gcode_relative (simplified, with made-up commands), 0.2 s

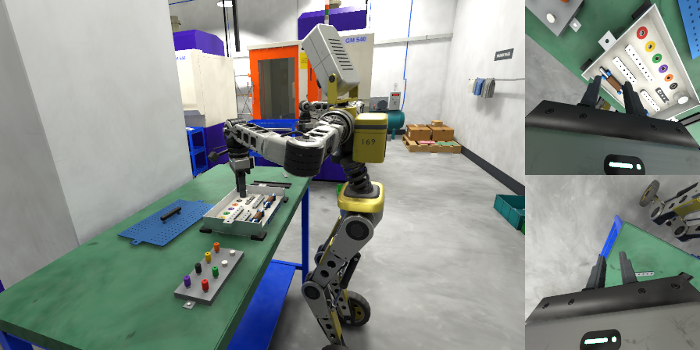R 299 -386 147, 0 0 -100, -67 74 0, 24. L 302 384 147, 0 0 -100, 65 -76 0, 39. Base. Camera -119 1111 478, 40 -86 -32, -91 -41 -5

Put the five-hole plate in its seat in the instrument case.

M100 (base) -1.8 0.0 -5.4
